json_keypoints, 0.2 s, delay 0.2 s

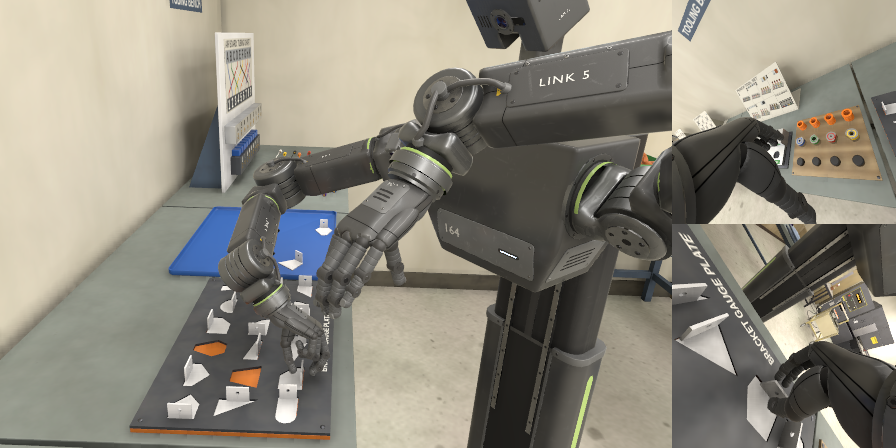R 376 -136 35, 14 23 -96, -85 52 0, 20, tips 12 22 105, 20 56 106, 5 55 106, -8 34 55, -18 32 49. L 459 117 324, 0 0 -100, -100 0 0, 81, tips 13 10 103, 18 -89 104, 3 -90 105, -11 -90 102, -24 -88 86. Base. Camera 756 485 571, -54 -77 -35, -82 56 4
{"right": {"points": [358.5, -163.8, 150.1, 392.9, -146.5, 34.7, 358.4, -125.3, 34.7], "thumb": [12.1, 22.5, 104.6], "index": [19.8, 55.6, 105.6], "middle": [5.5, 55.4, 105.8], "ring": [-8.1, 34.0, 54.9], "little": [-17.6, 32.3, 48.5]}, "left": {"points": [459.6, 116.9, 444.0, 409.0, 116.6, 324.2, 509.6, 116.9, 323.9], "thumb": [12.6, 10.3, 103.3], "index": [17.7, -89.0, 104.3], "middle": [3.3, -89.5, 105.2], "ring": [-10.5, -90.1, 102.1], "little": [-23.7, -87.9, 85.7]}, "base": [0.0, 0.0, 0.000]}

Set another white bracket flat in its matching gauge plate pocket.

{"right": {"points": [358.3, -164.8, 212.1, 392.7, -147.4, 96.6, 358.3, -126.3, 96.6], "thumb": [11.9, 22.6, 104.6], "index": [19.8, 55.1, 105.5], "middle": [5.5, 55.5, 105.8], "ring": [-8.2, 34.0, 55.1], "little": [-17.7, 32.6, 49.2]}, "left": {"points": [459.4, 116.8, 444.2, 408.9, 116.5, 324.2, 509.5, 116.8, 324.1]}, "base": [0.0, 0.1, 0.000]}
